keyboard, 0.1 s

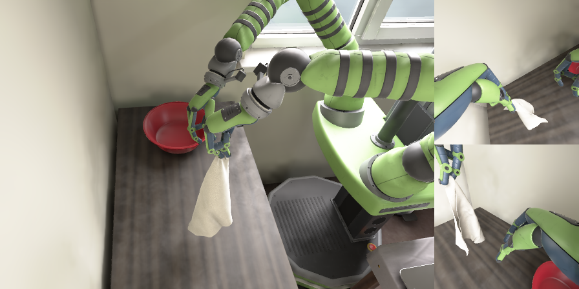R 17 653 631, 15 91 -39, -85 -8 -53, 14, tips 17 20 147, 15 65 144, 6 33 80. L 53 535 469, 4 100 1, 98 -4 19, 0, tips 17 -30 146, 15 -44 145, 7 -37 70. Camera 1703, 5 73 68, 100 -7 0

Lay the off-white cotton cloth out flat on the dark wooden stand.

R> d1 f6 s2 k2 e3 l1 x3 L> r2 s2 k1
